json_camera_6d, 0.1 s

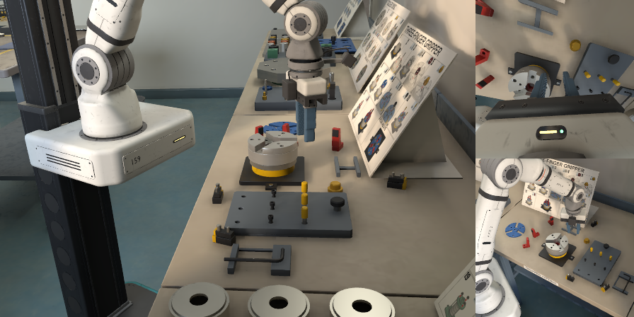R 140 -54 1020, 5 92 39, 24 37 -90, 33. Base. Camera 468, -5 -92 -39
{"arm": {"position": [0.140, -0.054, 1.020], "rotation": [0.971, -0.137, 0.198, 0.236, 0.369, -0.899], "gripper": 0.033}, "base": [0.000, 0.000, 0.000]}

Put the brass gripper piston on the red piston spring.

{"arm": {"position": [0.177, -0.023, 0.998], "rotation": [0.987, -0.104, 0.119, 0.150, 0.380, -0.913], "gripper": 0.033}, "base": [0.000, 0.000, 0.000]}
